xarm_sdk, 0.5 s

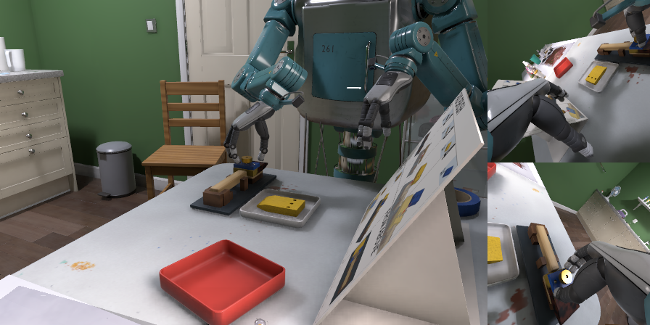R 493 -45 817, 0 0 -100, 77 -63 -1, 45, tips 15 17 124, 21 77 126, 4 77 125. L 388 232 891, 0 0 -100, -100 0 0, 96, tips 15 12 123, 21 -106 124, 4 -106 125. Base. Camera 1188 586 1098, -70 -65 -30, -68 73 -2
right.set_servo_cartesian([492.9, -45.2, 816.6, -179.7, 0.0, 50.6])
right.set_gripper_position(395)
right.move_thumb(15.0, 17.2, 124.5)
right.move_index(21.5, 76.9, 125.5)
right.move_middle(4.0, 76.7, 125.3)
left.set_servo_cartesian([388.3, 232.2, 891.2, 180.0, 0.0, -90.0])
left.set_gripper_position(850)
left.move_thumb(15.1, 12.0, 123.1)
left.move_index(21.2, -105.7, 124.2)
left.move_middle(4.1, -106.2, 125.3)
base.move(0.0, 0.0, 0.0)

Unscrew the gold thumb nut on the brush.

right.set_servo_cartesian([494.1, -45.8, 816.6, -180.1, 0.0, 44.9])
right.set_gripper_position(381)
right.move_thumb(15.1, 20.1, 124.5)
right.move_index(21.5, 73.8, 125.6)
right.move_middle(4.0, 73.8, 125.3)
left.set_servo_cartesian([388.3, 232.1, 891.4, 180.0, 0.0, -90.0])
